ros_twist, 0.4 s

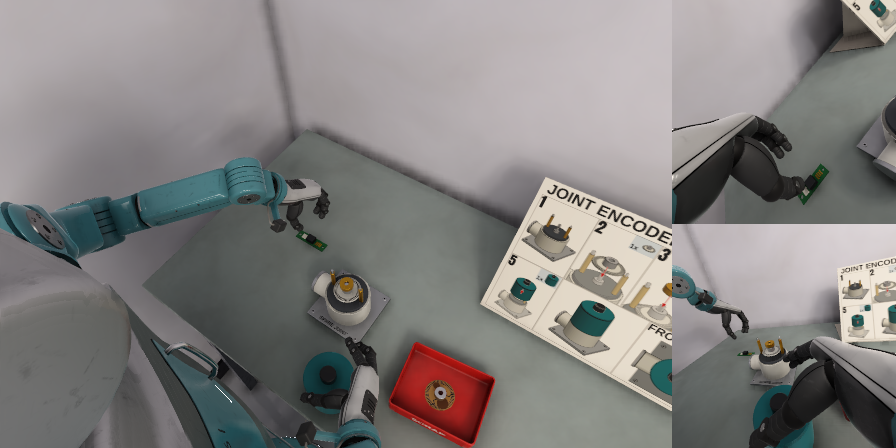R 285 30 125, -14 77 -62, 98 18 0, 96, tips 15 -13 123, 24 106 124, 7 106 125. L 450 328 110, 0 -1 -100, -100 -7 0, 40, tips 15 -19 124, 24 -74 125, 6 -74 125. Base. Camera 189 -201 893, 31 50 -81, 79 -61 -7

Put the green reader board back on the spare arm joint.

right_twist: {linear: {x: 0.000, y: 0.000, z: 0.000}, angular: {x: 0.00, y: 0.00, z: 0.00}}
right_gripper: {position: 0.096}
right_thumb: {thumb_x: 0.000, thumb_y: 0.000, thumb_z: 0.000}
right_index: {index_x: 0.000, index_y: 0.000, index_z: 0.000}
right_middle: {middle_x: 0.000, middle_y: 0.000, middle_z: 0.000}
left_twist: {linear: {x: 0.003, y: 0.033, z: -0.133}, angular: {x: 0.02, y: -0.01, z: 0.43}}
left_gripper: {position: 0.039}
left_thumb: {thumb_x: 0.000, thumb_y: 0.000, thumb_z: 0.000}
left_index: {index_x: 0.000, index_y: 0.000, index_z: 0.000}
left_middle: {middle_x: 0.000, middle_y: 0.000, middle_z: 0.000}
cmd_vel: {linear: {x: 0.000, y: 0.000}, angular: {z: 0.000}}
